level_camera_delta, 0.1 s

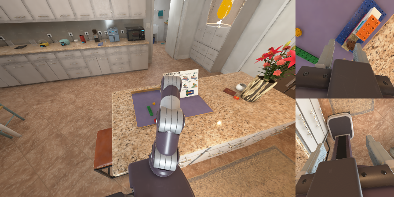R 406 523 -100, 0 100 0, 24 0 -97, 94. L 186 674 607, 23 95 19, 66 -1 -75, 45. Base. Head 76 45. Camera 1743, 0 70 71, 100 0 0

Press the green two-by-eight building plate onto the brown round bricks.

R500500500 L460503503494468506500 B500500500
